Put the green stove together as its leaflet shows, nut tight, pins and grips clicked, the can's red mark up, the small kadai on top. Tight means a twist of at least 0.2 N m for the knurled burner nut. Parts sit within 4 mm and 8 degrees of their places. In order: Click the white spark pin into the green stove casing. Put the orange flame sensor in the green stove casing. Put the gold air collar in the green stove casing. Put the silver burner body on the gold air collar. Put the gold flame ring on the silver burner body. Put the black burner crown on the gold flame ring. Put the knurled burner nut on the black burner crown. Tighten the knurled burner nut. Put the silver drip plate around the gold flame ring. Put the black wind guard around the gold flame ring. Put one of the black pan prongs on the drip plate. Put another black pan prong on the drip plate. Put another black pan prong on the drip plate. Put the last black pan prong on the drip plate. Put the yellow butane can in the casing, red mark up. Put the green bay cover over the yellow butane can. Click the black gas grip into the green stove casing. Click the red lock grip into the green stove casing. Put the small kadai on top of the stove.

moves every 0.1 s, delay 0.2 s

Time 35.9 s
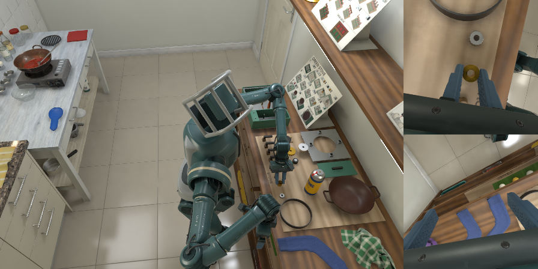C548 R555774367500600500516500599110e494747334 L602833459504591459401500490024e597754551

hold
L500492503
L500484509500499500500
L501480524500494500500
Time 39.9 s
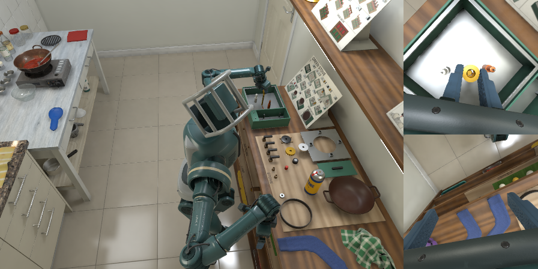C548 R555774367500600500516500599110e494746334 L602813621533591524559500419024e510765598

L499509500
L499505500
hold
hold
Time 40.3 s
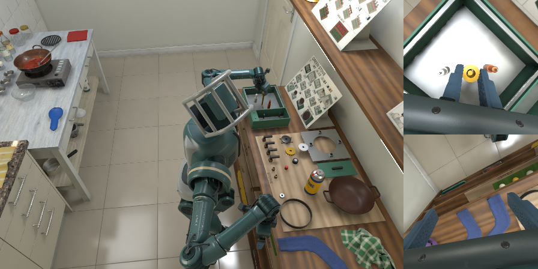C548 R555774367500600500516500599110e494746334 L602816621533591524559500419024e509765598

L500500500
L500502500
L500509500e501503500
L500518500e502503500
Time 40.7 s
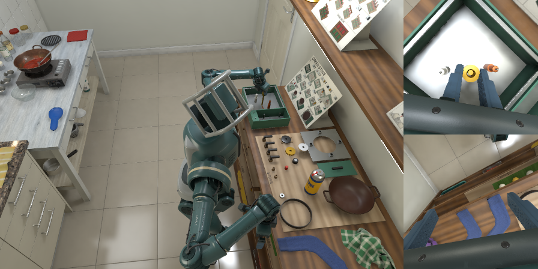C548 R555774367500600500516500599110e494747334 L602816621533591524559500419024e509765598

L500529500e502503500
L500537499e503503500
L500538500
L500531500
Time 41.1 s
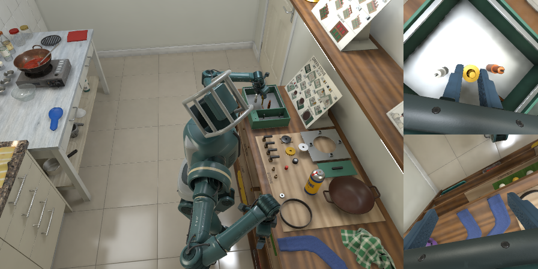C548 R555774367500600500516500599110e494747334 L602828621533591524559500420024e510767598

L500523500
L500516500500500500515
L500508501500500500512
L500503500
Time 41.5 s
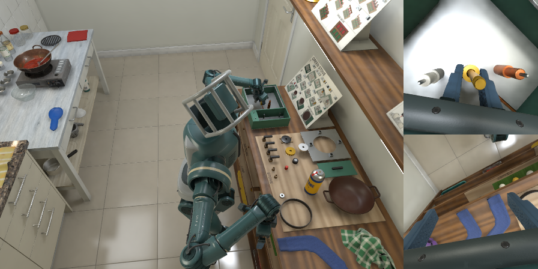C548 R555774367500600500516500599110e494747334 L602838621533591524559500419024e513766599

hold
hold
hold
L499491500
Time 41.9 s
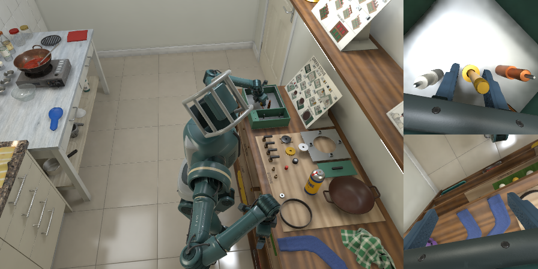C548 R555774367500600500516500599110e494747334 L602839621533591524559500419036e513766599

L499482500
L499475500e492503498
L500473500
L500471500
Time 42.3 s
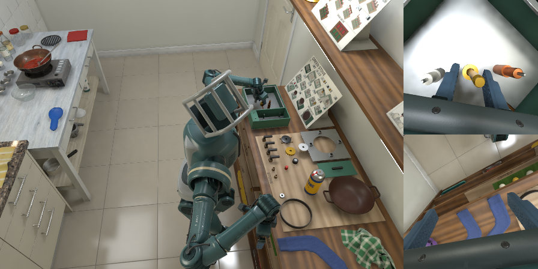C548 R555774367500600500516500599110e494747334 L602833621533591524559500419036e511766598

L500471500500500500540
L500469500500500500540
L500468498500500500540e500500500
L505467488499501501500e506501501
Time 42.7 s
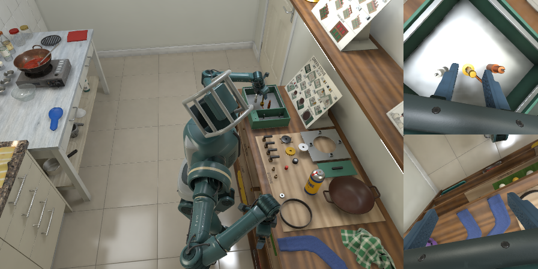C548 R555774367500600500516500599110e494747334 L602820621533591524559500419047e509766598

L512468475499503503500
L519478462498505504500
L523491453497505505500
L526500448496506505500
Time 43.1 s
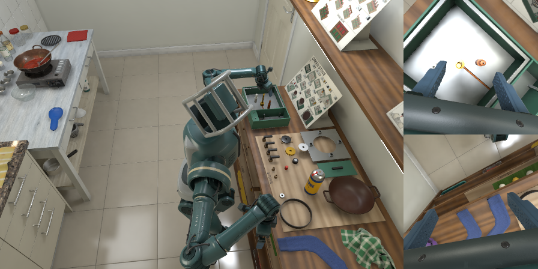C548 R555774367500600500516500599110e494747334 L606808612531593521556500417078e514764599

L525503447496506506500
L525505446496505506500
L524505446497504505500
L524507445497504505500
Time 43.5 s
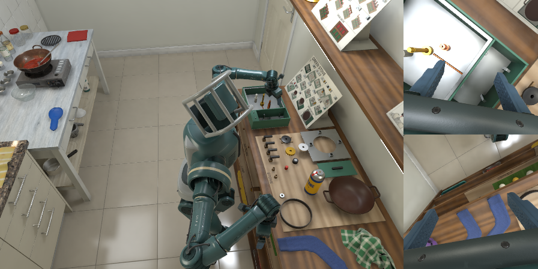C548 R555774367500600500516500599110e494747334 L616808590525596514550500413078e530758600

L524507446497504505500
L524507448497503505500
L524507449497501505500e549485482
L523508447496500506500e550484478
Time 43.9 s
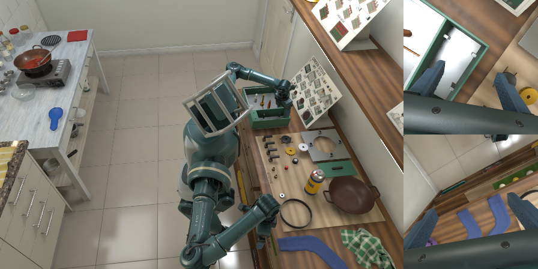C548 R555774367500600500516500599110e494747334 L626811567518598510545501411078e549752597

L523507447497499505500
L523509447497498505500
L523510449497496505500
L524510449496494505500
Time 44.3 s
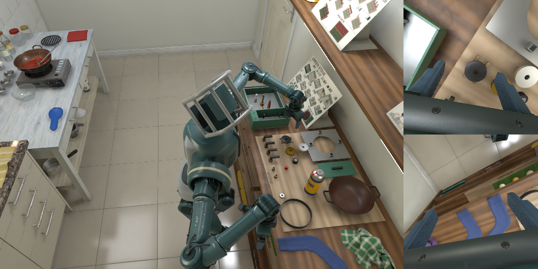C548 R555774367500600500516500599110e494747334 L635815545510599506546501411078e570747586

L523510450496493505500
L521513453497492505500
L517517460497492504500
L510520476
